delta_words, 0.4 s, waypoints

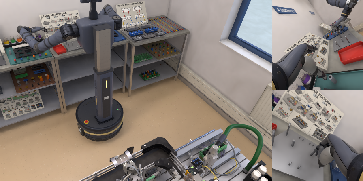R -498 1180 2147, -25 94 24, -48 -33 81, 0, tips 21 44 80, 17 48 125, 6 44 74, -10 40 66, -22 39 59. L -852 1105 2038, 33 86 38, -56 50 -66, 96, tips 15 12 123, 21 -106 124, 4 -106 125, -13 -107 122, -28 -104 102. Base. Camera 1247, 5 65 76, 100 -8 0

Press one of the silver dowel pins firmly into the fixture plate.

R down 7 near 1 tipaway 0t500500500i500500500m500500500r500500500l501500500 L right 0 B500500500
